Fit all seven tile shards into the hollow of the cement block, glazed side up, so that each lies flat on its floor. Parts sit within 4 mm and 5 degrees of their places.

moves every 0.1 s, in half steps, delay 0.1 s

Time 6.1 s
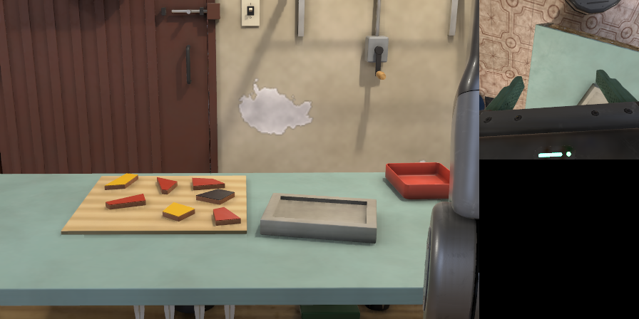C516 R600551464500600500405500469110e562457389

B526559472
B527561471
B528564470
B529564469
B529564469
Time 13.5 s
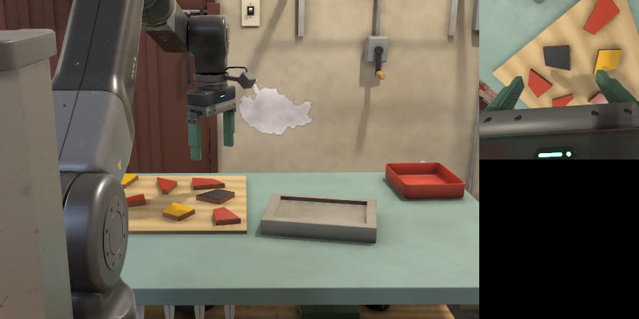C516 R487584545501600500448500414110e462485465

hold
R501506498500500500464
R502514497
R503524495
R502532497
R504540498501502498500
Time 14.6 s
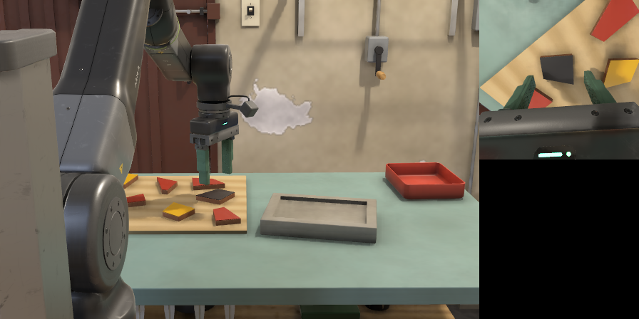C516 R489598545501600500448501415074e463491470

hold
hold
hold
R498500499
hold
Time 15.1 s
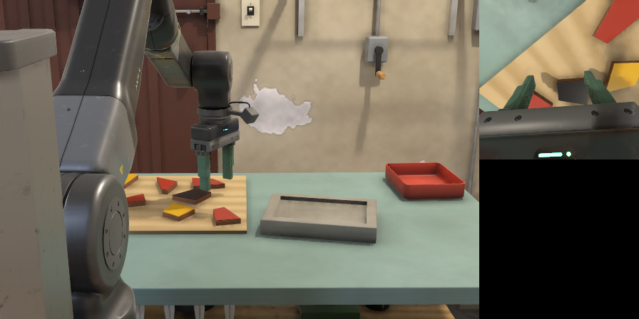C516 R489601545501600500448501415074e463492471

R496498500
R491498499
R484498499
R478498500
R471502500
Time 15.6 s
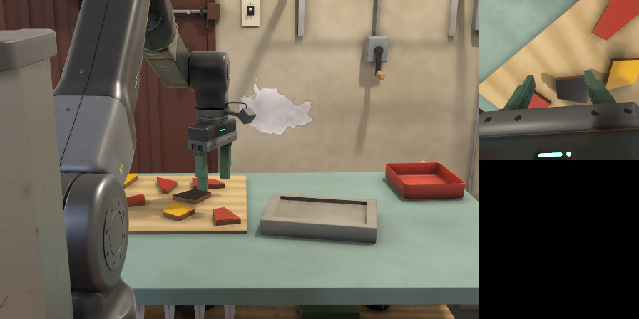C516 R487601545501600500448501415074e462492471

R466504502499500502500
R463508502
R464514501
R474518500
R488520500
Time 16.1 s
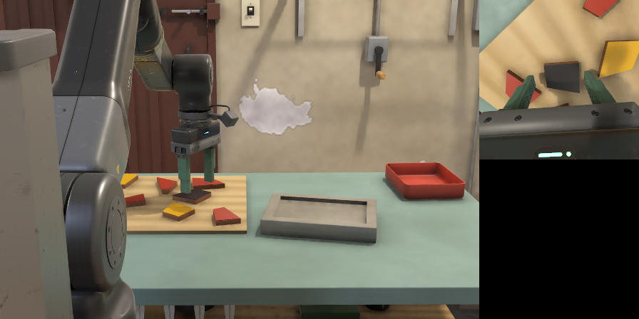C516 R478603546501600500448500415074e458492472

R497520498
R499514497
R498508499
hold
hold
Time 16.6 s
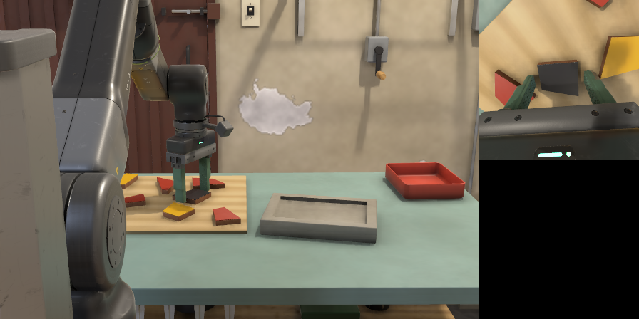C516 R476608546501600500448500415074e457495474

hold
R501498498
hold
R503498499
hold
hold
R499498497500500500494
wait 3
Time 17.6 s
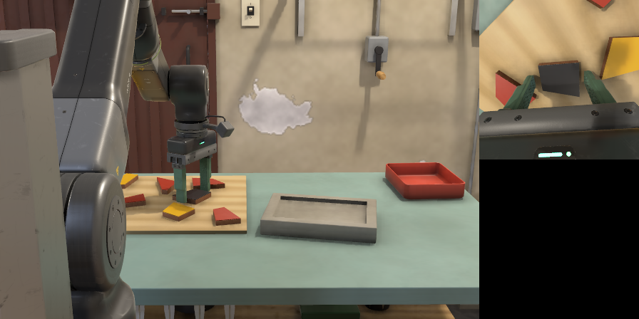C516 R477608546500600499448500415074e457495474

R501500498500500500494
hold
R499498497500500500494
hold
R498498499500500500494
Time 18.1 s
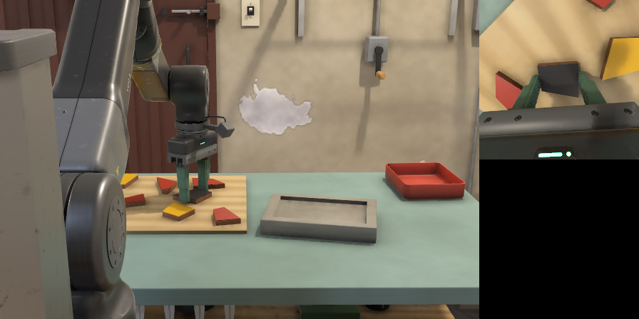C516 R477608546500600499448500415057e457495474

hold
hold
hold
R502486497
R503474495
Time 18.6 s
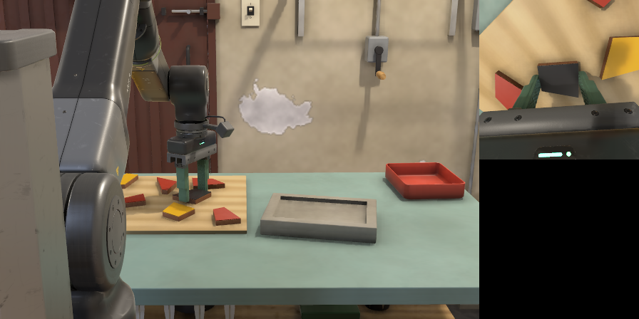C516 R477608546500600499448499415057e457495474

R510464492502504501500
R520460487502508501500
R540460476500514500500
R555468466500520500500
R563476462500524500500
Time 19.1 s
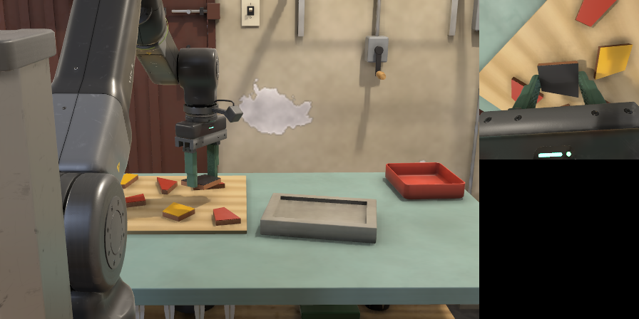C516 R483598543500600500441500419057e460489469

R564482463500526500500
R562490464498530499500
R558492466498532499500
R553494465500532500500
R552496467500532500500
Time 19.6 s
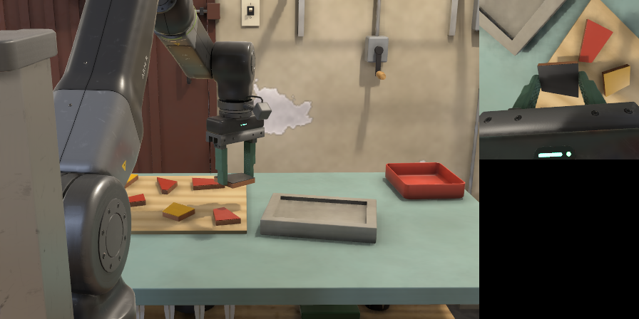C516 R500595533500600500421500438057e469484464

R552496467500532500500
R551494469500532500500
R551494469501532498500
R551496469501532498500
R553498470500534500500
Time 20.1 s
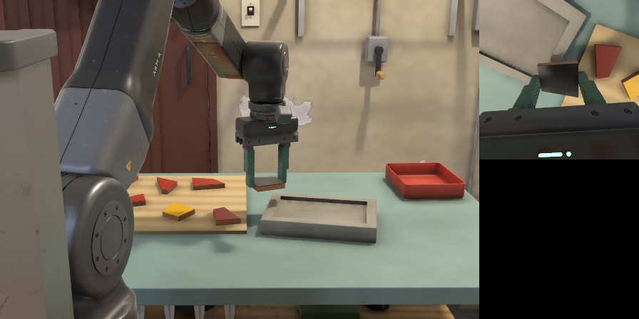C516 R515594525500600500406500465057e476482460

R556498469500534500500
R558502466498532499500
R557504463498532499500
R563504462500532500500
R566502460500530500500
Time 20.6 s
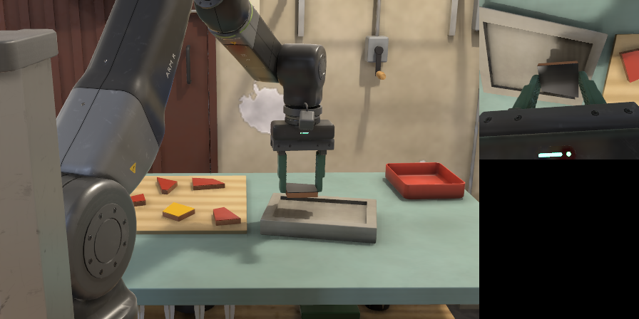C516 R529595517500600500400500494057e484482457

R566504460500528500500
R563510462501524498500
R554512468501516498500
R542512472500510500500
R526514481
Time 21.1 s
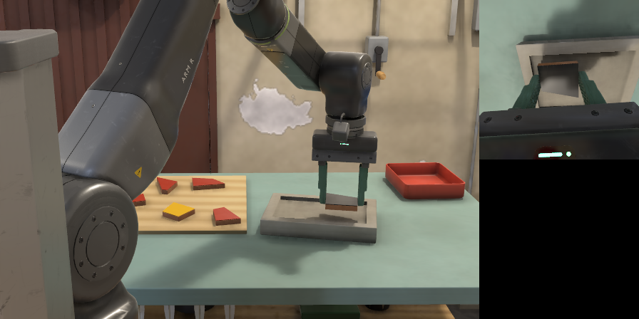C516 R548598506499600500402499518057e494484453

R515516488
R506510494
hold
hold
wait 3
R495496497
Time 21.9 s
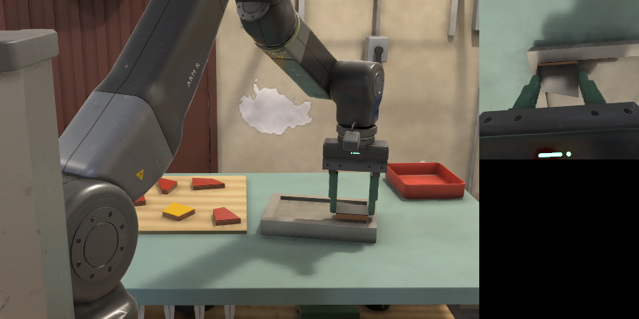C516 R551601504499600500402499519057e498486454

hold
hold
R498498499
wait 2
R496500502
R495502504
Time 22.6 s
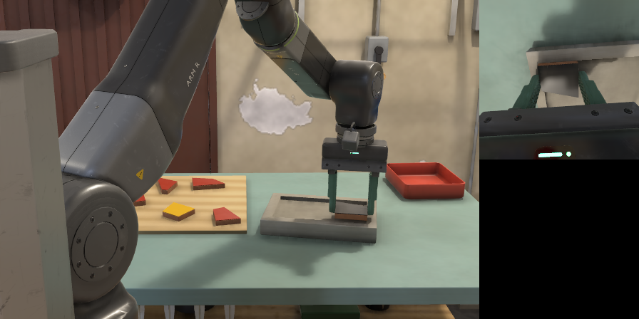C516 R551601504499600500402499519057e497486454

R495502504499500497500
R496504502
R497506501
R498506499
R498504499
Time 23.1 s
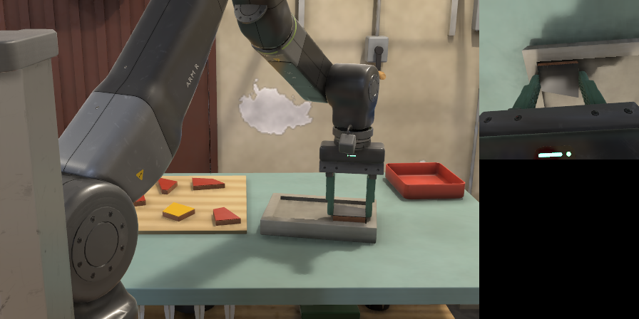C516 R550603505501600500402501519057e497487455

R497504498
hold
R498500499
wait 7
R497498498
hold
R498496496
R499496494
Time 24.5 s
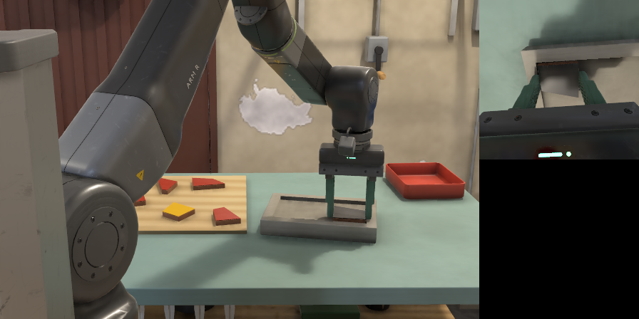C516 R550603505501600500402501519057e497487455

hold
R499498497
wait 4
R499496497
hold
hold
R498498499
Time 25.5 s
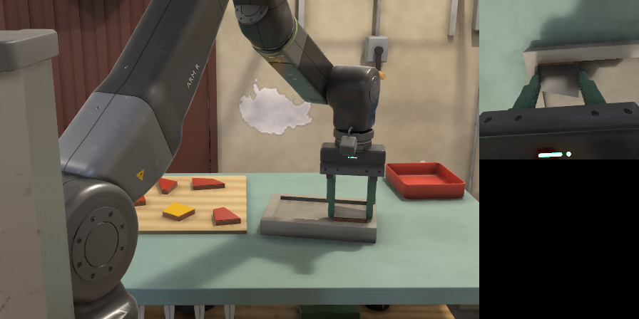C516 R550603505501600500402501519057e497487455

hold
R498498499500500500514
R498498499500500500507
hold
hold
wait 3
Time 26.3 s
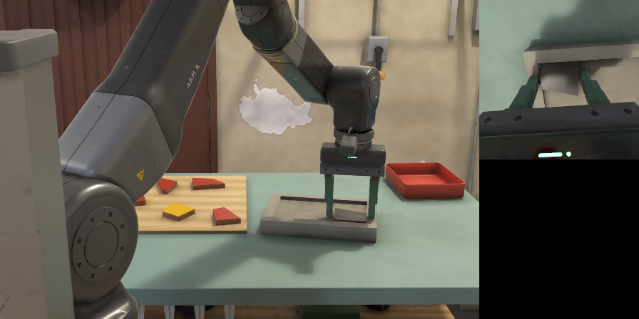C516 R550603505500600500402500519064e498487455

hold
R497486498
R494474498
R476470501500494500500
R456470505500488500500
R436474507500482500500
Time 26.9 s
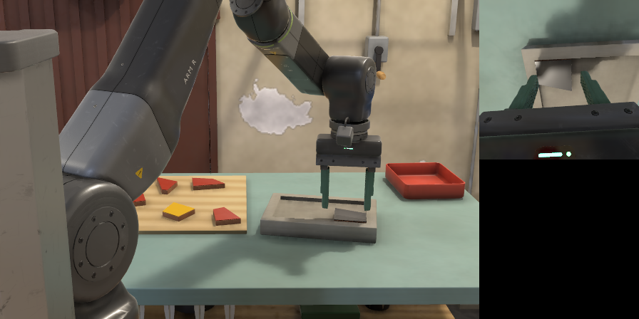C516 R547598505500600500401500516064e495485453

R423480505500476500500
R417486506500472500500
R421490508500468500500
R425496509499466502500
R425500509499466502500
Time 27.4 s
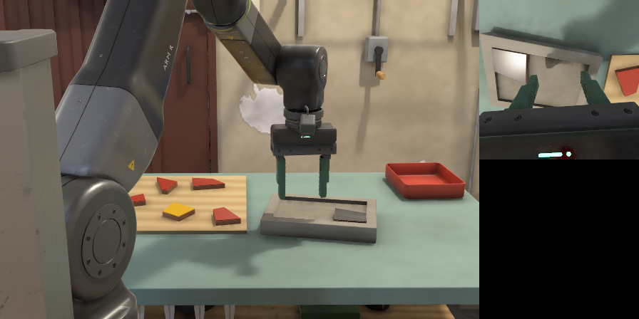C516 R527594508501600500400501490064e484478451

R424502508500468500500
R419504507500468500500
R418510509502468501500
R420518510502470501500
R432522506500478500500
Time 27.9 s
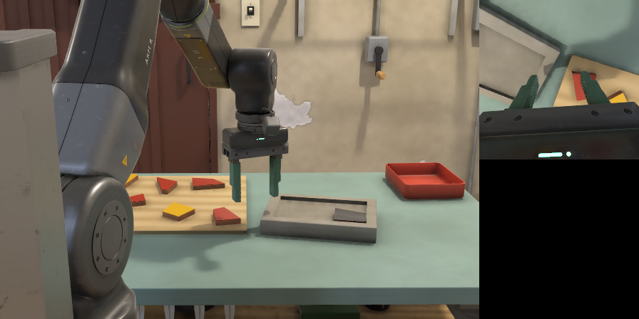C516 R505597511501600500408500460064e473475452

R446524503500486500500
R461522501
R476518501
R488510500
hold
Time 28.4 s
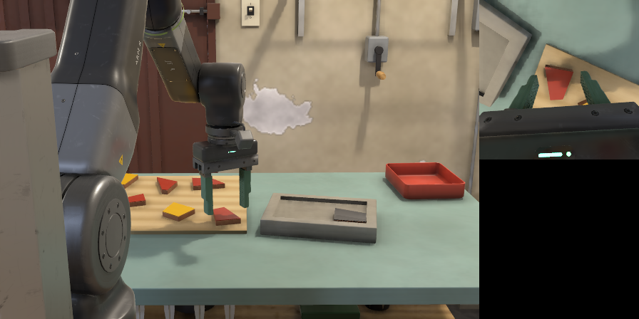C516 R494602512501600500412501452064e467476455

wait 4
R501500498
hold
hold
hold
R499502497
R499506497
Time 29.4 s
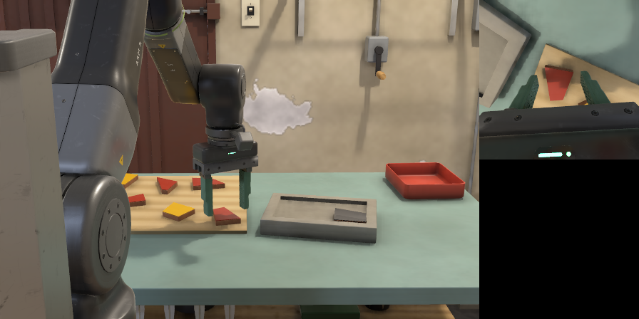C516 R494603512501600500412500453064e467477455

R498510499
R498512499
R498510496
R498508496
R499504497500498500500
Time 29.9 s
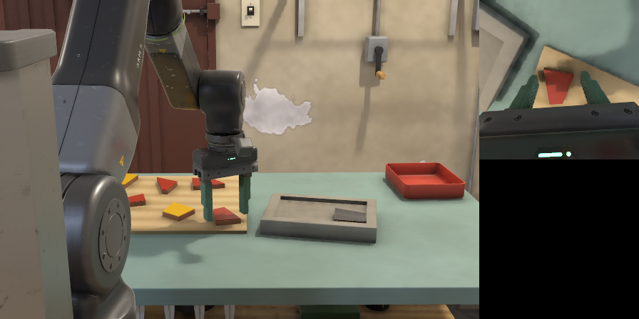C516 R494606512501600500412500453064e467478457

R500502500
R500500500500500500500
hold
hold
R499500497
R498502499
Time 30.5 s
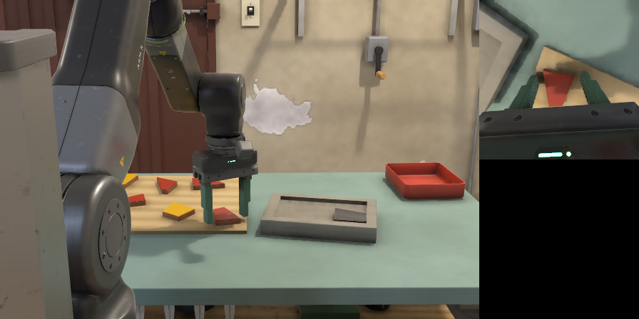C516 R494607512500600500412500452064e467479457

hold
hold
hold
R499498497500500500494
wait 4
R500498500500500500504
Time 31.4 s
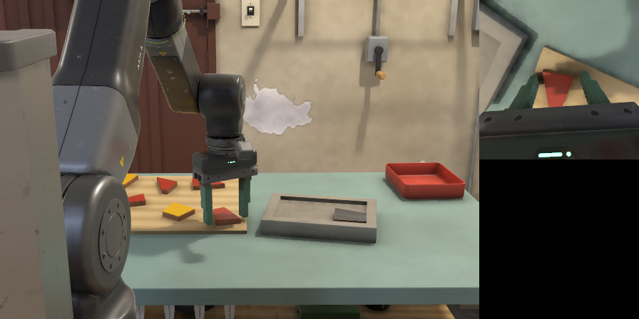C516 R494607512500600499412500452063e467479458

R500498500500500500504
R499500497500500500504
R499500497500500500504
R499498497500500500504
R498498499500500500504
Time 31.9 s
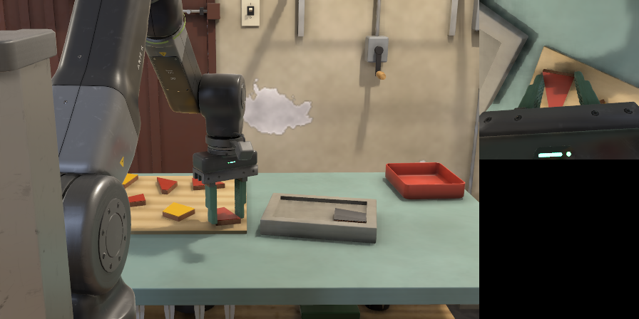C516 R494607512500600499412500452046e467479458

hold
hold
R499498497
R499498497500500500504
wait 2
R501488498
R504476498
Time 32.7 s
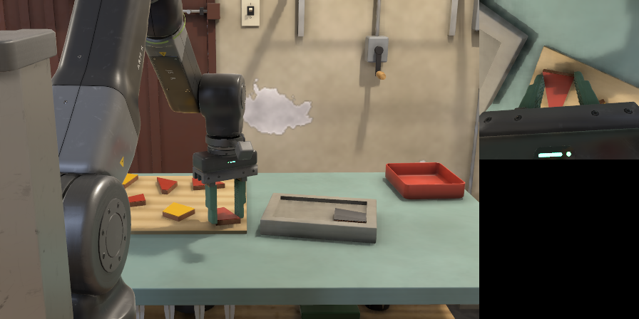C516 R494607512500600499412500452045e467479458

R511466498500504500500
R523462498500508500500
R545462500500514500500
R564464501503520499500
R572476499501524498500
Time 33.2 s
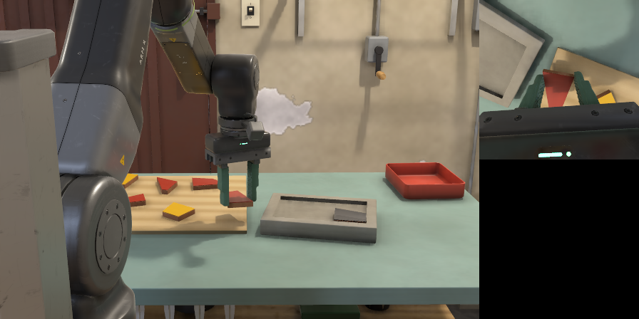C516 R502598512500600499409500459045e469476454

R571486501500528500500
R571492501500530500500
R575492498500532500500
R575496498501534498500
R574498500501532498500
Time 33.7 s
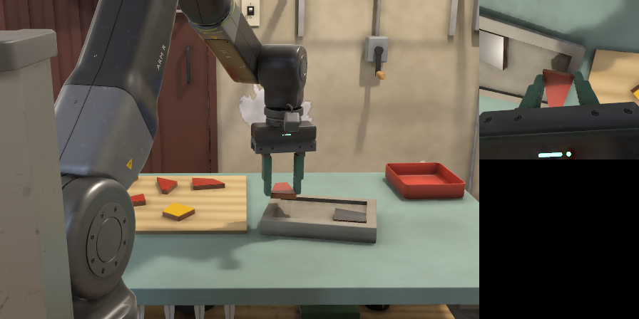C516 R522595512500600500401500487045e479478453

R574500500500530500500
R577504499500530500500
R577506499501528498500
R573506497501522498500
R562510497501516498500
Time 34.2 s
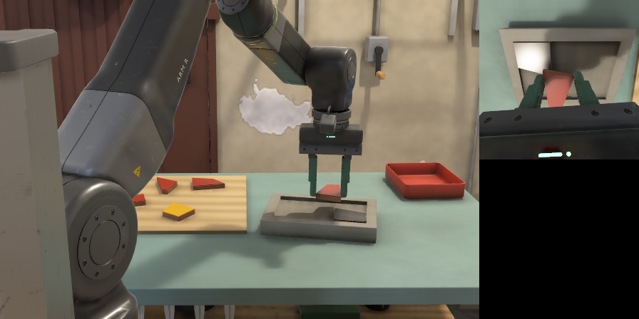C516 R543596513500600500401500515045e491484456

R548514500500510500500
R531516501500506500500
R517514499501502498500
R507508497
hold
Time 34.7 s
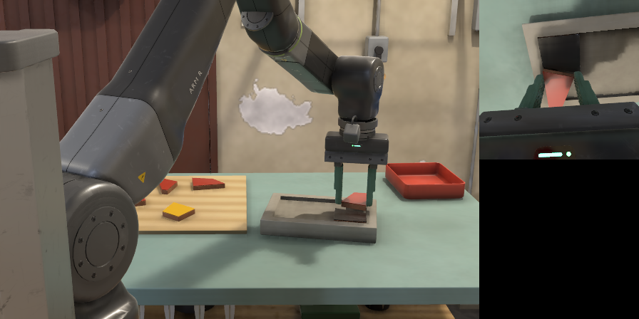C516 R553600513500600500402500521045e499491458

hold
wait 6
R497498501
R499500502
R498502499
R498504499
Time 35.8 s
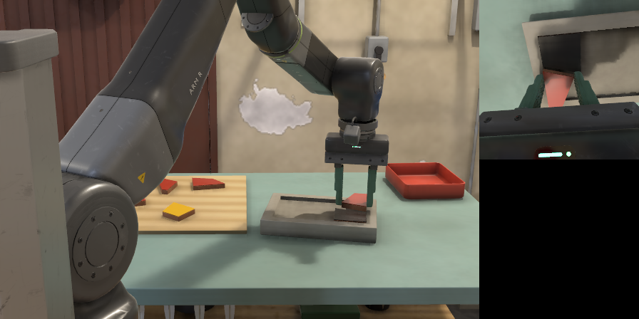C516 R554601513500600500402500521045e499491458

R498506499
R498506499
R498504499
R497504498
hold
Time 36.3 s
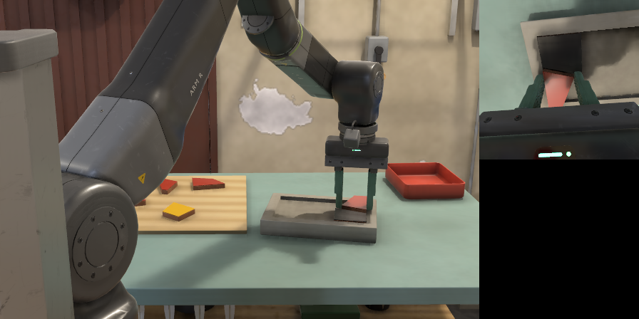C516 R554602513500600500402500521045e499492459

hold
R498498499500500500500
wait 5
R498498496499498502500
R499498494
R499498494500500500500
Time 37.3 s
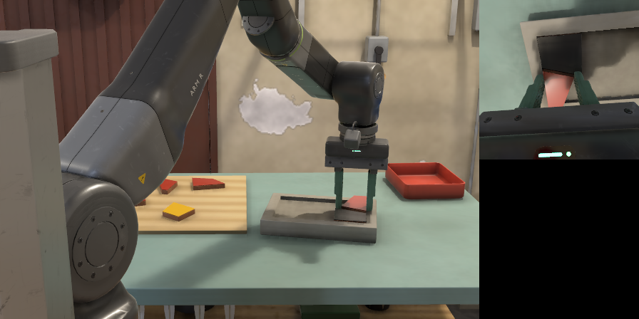C516 R554603513500600500402500521045e499492459

hold
hold
hold
R498498499500500500514
R498498499500500500507
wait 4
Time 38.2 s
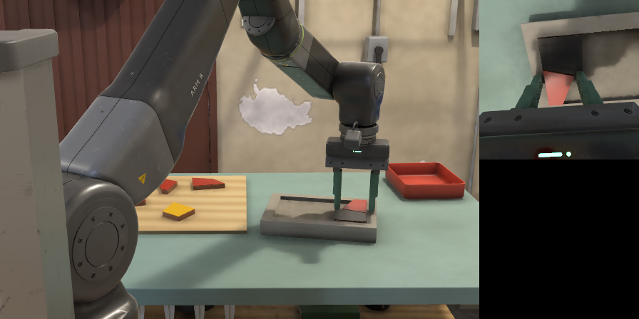C516 R554603513500600500402500521052e499492459

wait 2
R497484498500500500505
R494472498
R478472508
R459478519
R441482529
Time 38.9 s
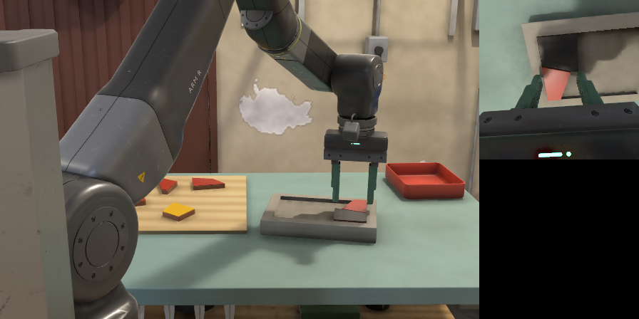C516 R552599514500600500402500521057e498490458

R431488534500502500500
R425494535
R423496534
R423496534
R424496537500502500500
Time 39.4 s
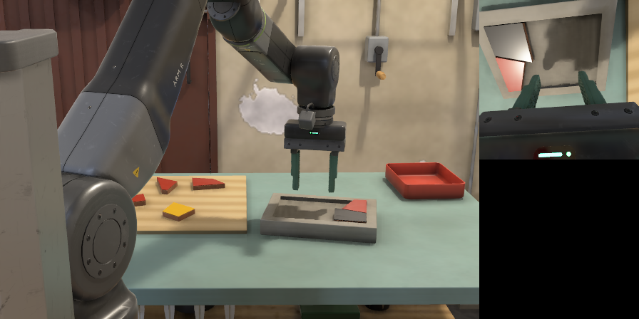C516 R533596523500600500402500522057e487487461

R424496537
R424496537500502500500
R427496536
R427498536500502500500
R424498537500504500500
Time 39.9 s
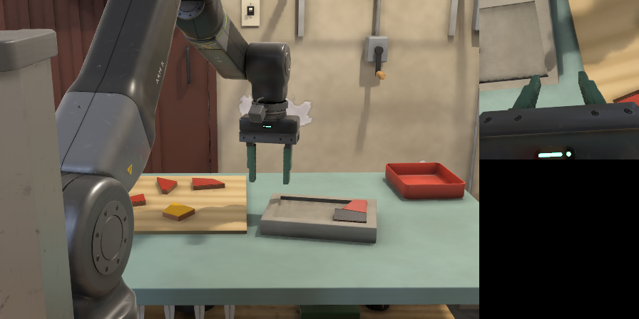C516 R513596533500600499403500523057e476487465

R424496537
R424496537502502501500
R424498537
R425498535500502500500
R425498535
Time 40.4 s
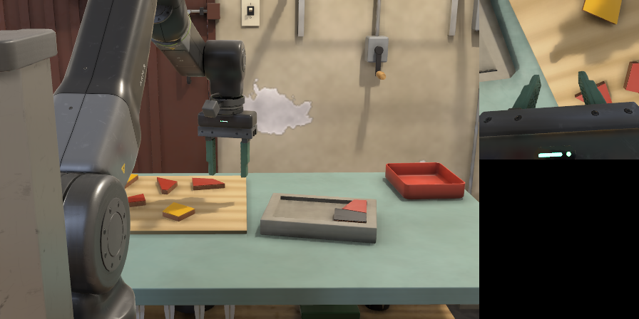C516 R492595544500600500403500526057e465490469

R426498533500502500500
R428498534
R426500533502502501500
R423500534502504501500
R423502534
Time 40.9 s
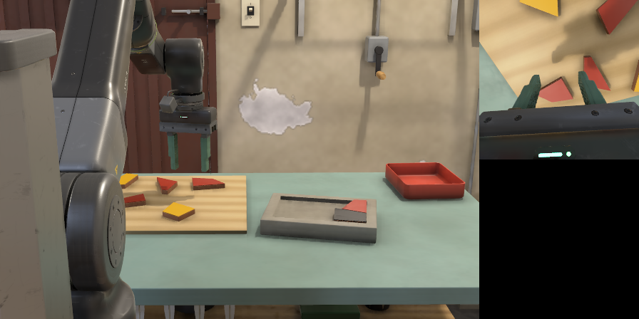C516 R472595554500600499404501528057e455494474

R425506535
R425506535500502500500
R425506535
R426510533
R431512534
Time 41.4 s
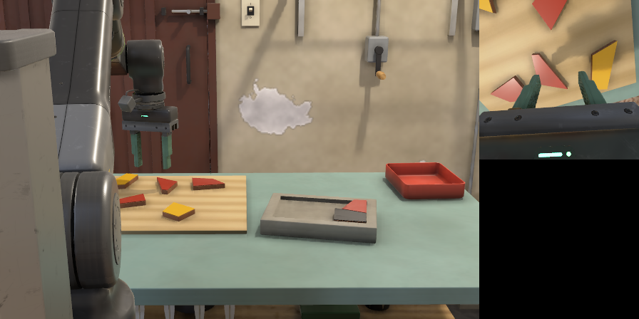C516 R453597563501600499404501530057e444503479

R440512530
R452514524
R467516514
R480518509
R492510505
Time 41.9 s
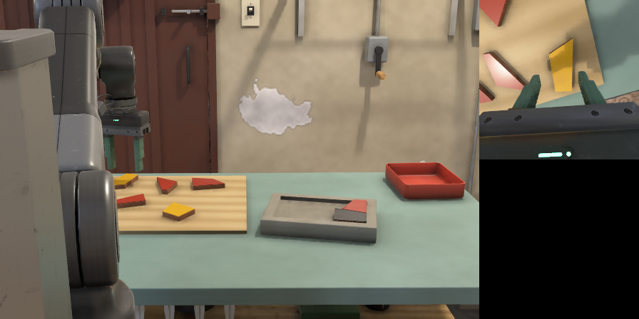C516 R436601571501600499404501530057e436513484

hold
hold
R502498497500502500500
hold
hold
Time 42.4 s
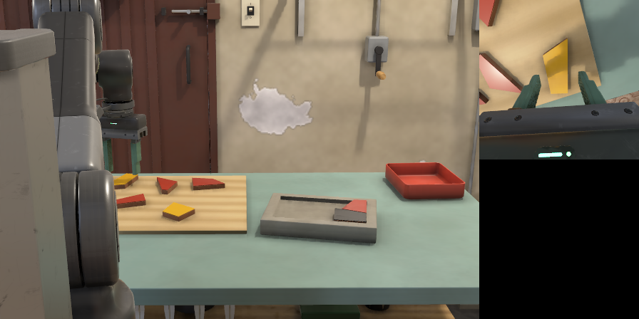C516 R434603572501600499405501530057e435515485

hold
hold
hold
R504498498
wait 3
R500504496
R502510497502498501500
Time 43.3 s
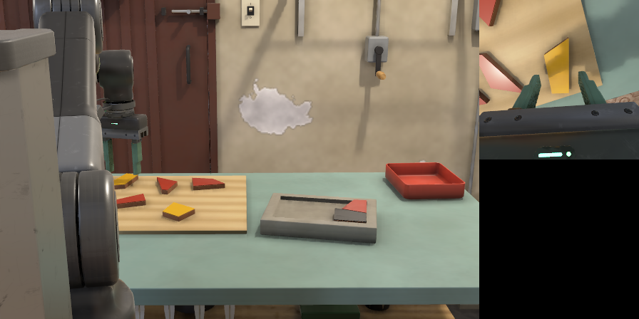C516 R435603572501600499405501530057e435515485

R502512497
R503514499
R501514498
R501512498
R501506498
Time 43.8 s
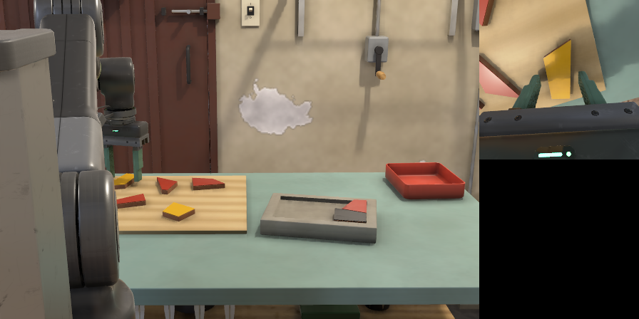C516 R435607572500600500404500530057e436516485

hold
R501500498
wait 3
R501496498500500500494
R501494498
hold
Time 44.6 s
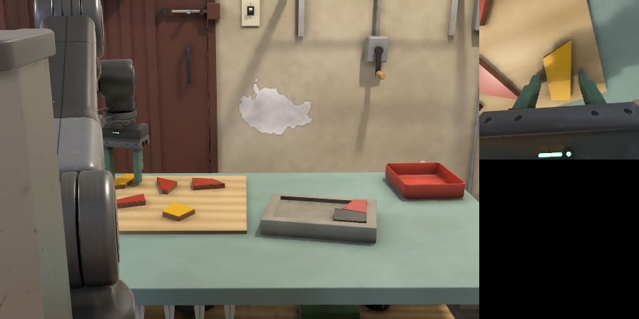C516 R435608572500600500404500530057e436517486

hold
R501498498500500500504
R501498498500500500504
R501498498500500500504
R501498498500500500504
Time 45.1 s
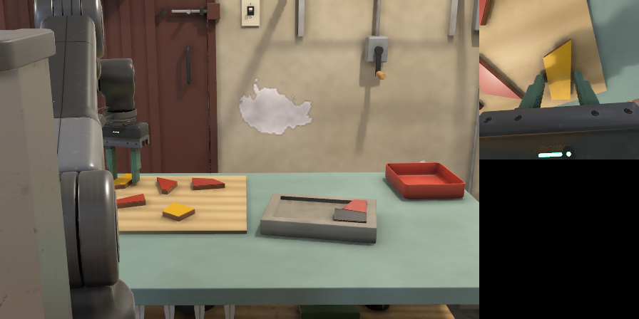C516 R435607572500600499404500530044e436517486

R501498498500500500504
R499498497500500500504
R499498497500500500504
R501498498502500501504
hold
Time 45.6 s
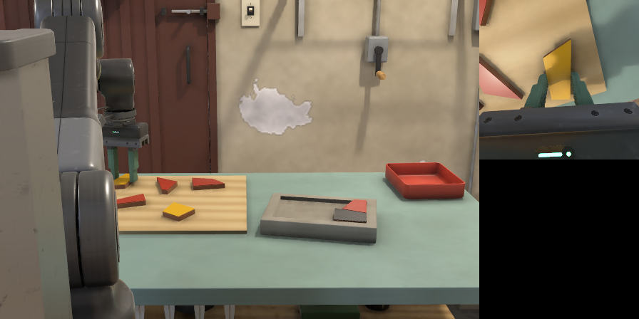C516 R435607572500600499404500530035e435517486

R501498498500500500500
hold
hold
R501488498
R504476498
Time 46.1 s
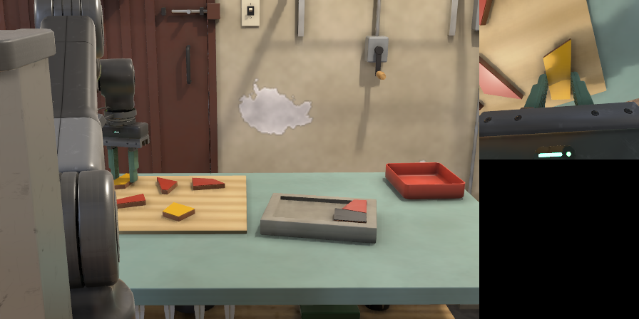C516 R435607572500600499404500530034e436517486

R512464489500498500500
R522460481500494500500
R539466468500486500500
R555474459500478500500
R563480455500476500500
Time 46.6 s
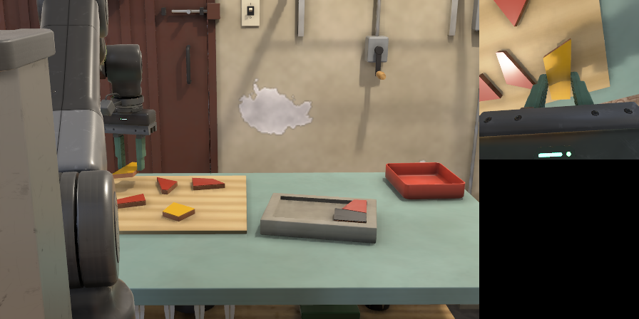C516 R442599567500600500402500522034e439508482

R563484455500474500500
R563486455500472500500
R563488455500470500500
R556492457498468499500
R549496460498466499500
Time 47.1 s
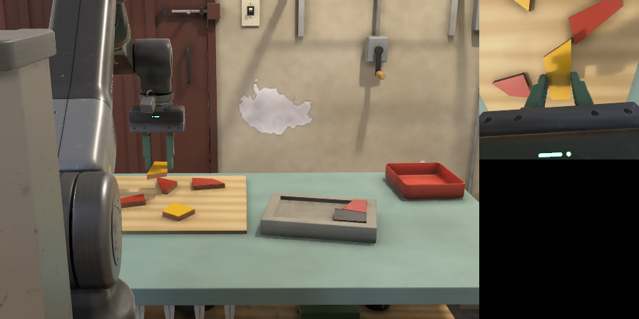C516 R459595555500600500400500495034e448495474

R547498464500466500500
R544496464500468500500
R544494464500468500500
R543494466500468500500
R543496466500468500500
